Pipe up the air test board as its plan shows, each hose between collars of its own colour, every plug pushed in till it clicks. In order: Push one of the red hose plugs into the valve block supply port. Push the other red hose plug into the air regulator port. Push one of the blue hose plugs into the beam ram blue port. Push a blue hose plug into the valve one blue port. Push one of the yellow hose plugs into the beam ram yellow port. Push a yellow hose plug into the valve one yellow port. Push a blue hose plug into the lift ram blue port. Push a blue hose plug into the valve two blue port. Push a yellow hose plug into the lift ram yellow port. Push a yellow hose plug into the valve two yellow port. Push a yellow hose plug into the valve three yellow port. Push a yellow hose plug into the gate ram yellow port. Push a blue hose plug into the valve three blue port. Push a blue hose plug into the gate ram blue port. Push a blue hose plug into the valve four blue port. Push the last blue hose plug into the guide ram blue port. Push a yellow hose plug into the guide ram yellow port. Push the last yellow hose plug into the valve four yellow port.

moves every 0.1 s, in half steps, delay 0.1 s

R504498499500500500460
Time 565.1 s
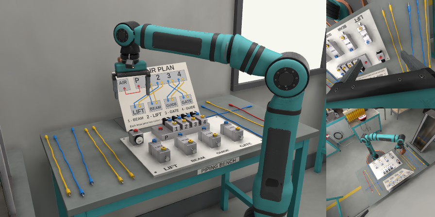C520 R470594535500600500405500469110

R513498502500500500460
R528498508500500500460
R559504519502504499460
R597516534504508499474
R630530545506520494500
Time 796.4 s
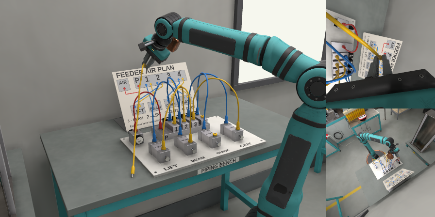C520 R483572573456574551434435537011

R664494404448532529500
R664504404446538530500
R661516407445546530500
R656524410443556531500
R646536418441562527500
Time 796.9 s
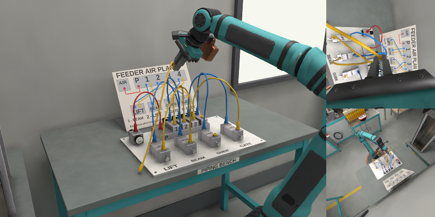C520 R516573554449579534464444575011

R634546428441564525500
R618556441443558520500
R601562455446550515500
R590568467450544514500
R580582481454536513500
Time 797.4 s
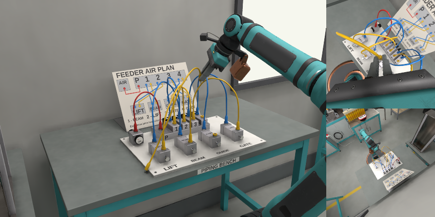C520 R537581543448582526499470595011

R573598491458530513500
R564614503464522512500
R552634519470516512500
R541644531478512509500
R525628532
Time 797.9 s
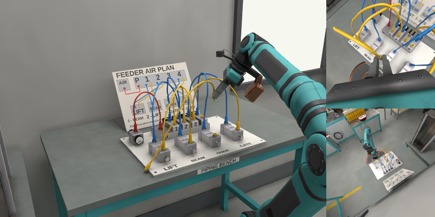C520 R550603543443581514518496598011

R515596527
R507556515
hold
hold
hold
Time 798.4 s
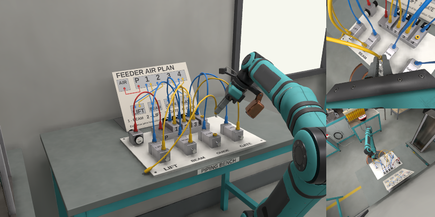C520 R551615546443581512520499598011

hold
hold
hold
hold
R501500502
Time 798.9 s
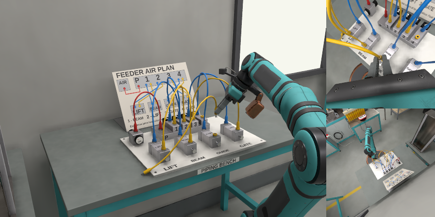C520 R551616546443581512520499598011

hold
hold
R500500500
hold
hold
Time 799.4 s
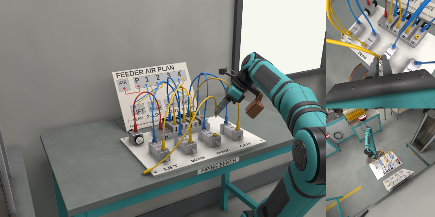C520 R551616546443581512520499598011

hold
hold
hold
hold
hold
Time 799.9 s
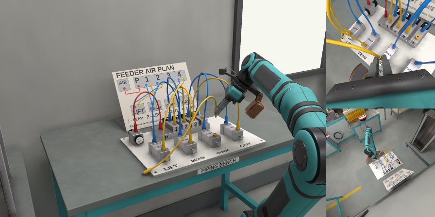C520 R551616546443581512520499598011

hold
R500520500
R500540500
R500566500
R501578502
R501576502
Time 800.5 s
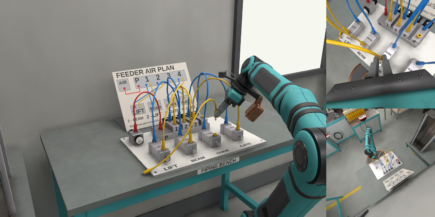C520 R551620546443581512520499598011

R501564502
R502548499
R502534499
R502526499
R500522500
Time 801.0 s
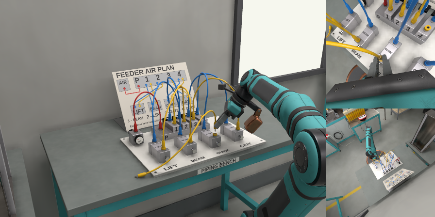C520 R551633546443581512520499598011

R500522500
R498524501499500498500
R498528501499500496500
R499532503498500494500
R499526503
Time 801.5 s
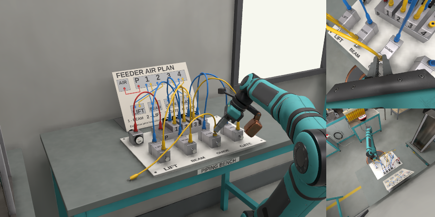C520 R551636546443581512520499598011

R499524503
hold
hold
R501508502499500498500
R500502500500500500515
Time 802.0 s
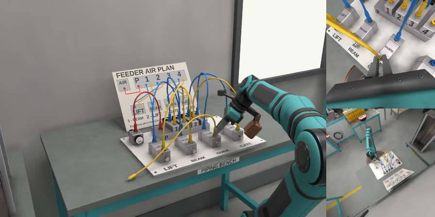C520 R551638546443582512520499598011

hold
hold
hold
R502494499
R510482499
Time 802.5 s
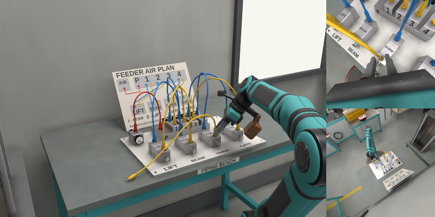C520 R551638546443581512520499598026

R518462496
R528424495
R527388493502500499500
R512358490508494499500
R489346485520486498500
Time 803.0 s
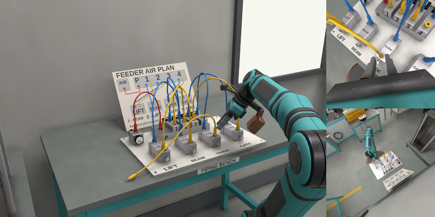C520 R554630546443582512520499598026

R464362474539474498500
R449386464556462497500
R442418456566454498500
R441442454571448498500
R445462452573444498500
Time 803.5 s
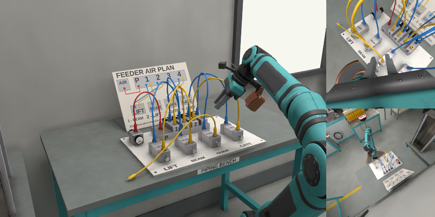C520 R548605540442578524500471596026

R447474452571440498500
R451482451570436497500
R451486451568434495500
R451492451565432494500
R450496449563432493500
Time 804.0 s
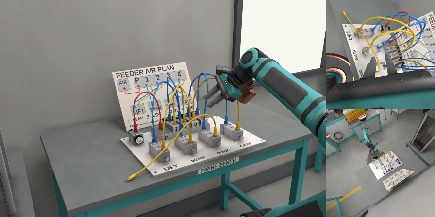C520 R539600532434568532469437571026

R448500447561430493500
R444502442559428494500
R439506440557426494500
R436510438557426494500
R433514440556424497500
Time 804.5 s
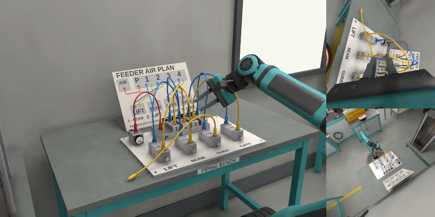C520 R528600521424560524442420517026

R430520438556424497500
R426524440554424498500
R424530440556424499500
R422532441557426501500
R419538442557426501500
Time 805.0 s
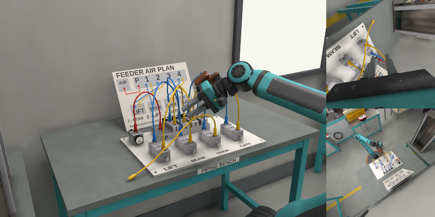C520 R516604510418557506445426461026

R415542445558426503500
R412548448557426501500
R410552453556424499500
R410556455553424496500
R407560458553424494500
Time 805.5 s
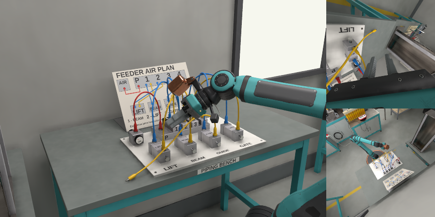C520 R500612501420559489475450417026

R406564461553424494500
R402572462556426499500
R396580464556430505500
R390594464552440511500
R391604468543454511500
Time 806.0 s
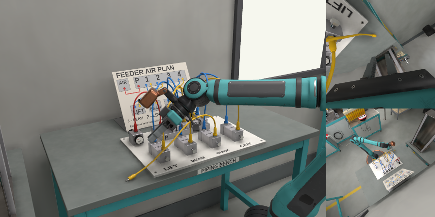C520 R485623495429566477513479403026

R412596474528470510500
R440576481
R469546489
R487524494
hold
